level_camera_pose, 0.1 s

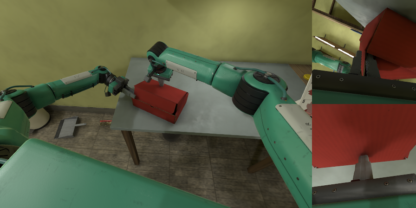R 30 528 558, 11 98 19, -90 1 43, 0. L -112 546 493, 85 25 -46, 41 24 88, 12. Base. Head 18 51. Camera 643, 0 78 62, 100 0 0
R508632390511598519410501543000 L472636373585525454541524588012 B500500500 E500500

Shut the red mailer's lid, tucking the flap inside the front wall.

R507632389510598518410501543000 L467635376585525454541524588017
